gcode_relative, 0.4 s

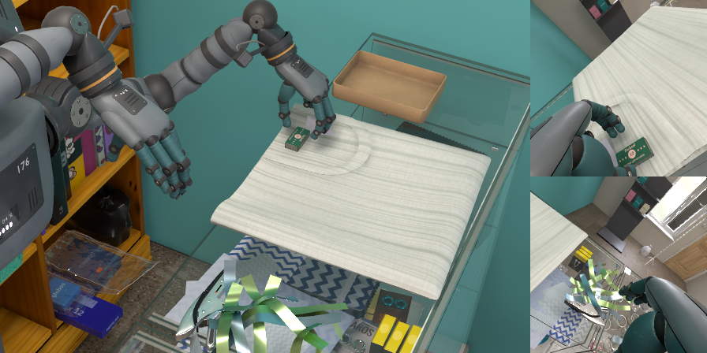R 319 60 1224, 0 0 -100, 100 0 0, 96, tips 15 -12 123, 21 106 124, 4 106 125, -13 107 122, -28 104 102. L 363 513 1022, 0 0 -100, -100 1 0, 45, tips 15 -17 125, 23 -77 125, 7 -77 125, -9 -40 66, -21 -39 60. Camera 862 -734 2009, -32 70 -64, 89 45 4

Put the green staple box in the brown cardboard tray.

T2 G91 G1 X-4.8 Y1.1 Z-29.0 A0.0 B0.0 C0.0 S45.6
